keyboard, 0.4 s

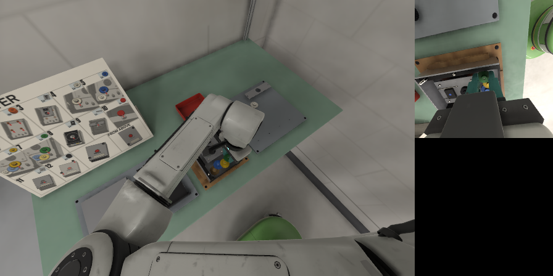R 80 510 178, 0 100 0, 56 0 -83, 23. Base. Head -34 64. Camera 543, 0 90 44, 100 0 0

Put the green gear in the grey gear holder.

> a1 f3 s1 z10
